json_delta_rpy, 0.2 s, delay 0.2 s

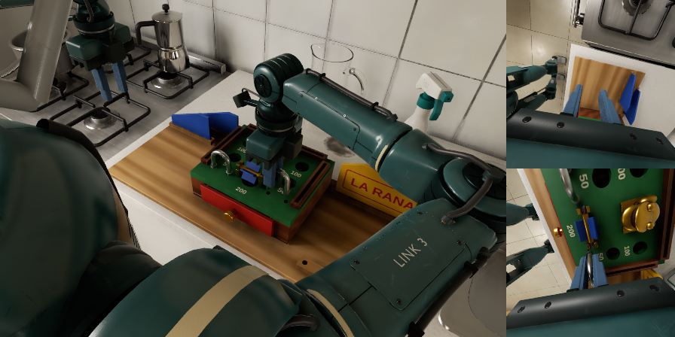R 441 -50 1037, 0 0 -100, 100 -1 0, 10. L 404 314 1118, 0 0 -100, 100 0 0, 31. Base. Camera 18 -277 1515, 61 39 -69, 55 -83 2

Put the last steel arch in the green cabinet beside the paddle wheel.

{"right": {"position": {"x": -0.3, "y": -2.0, "z": -4.3}, "rotation": {"roll": -0.1, "pitch": 0.7, "yaw": 0.0}, "grip": 0.00}}
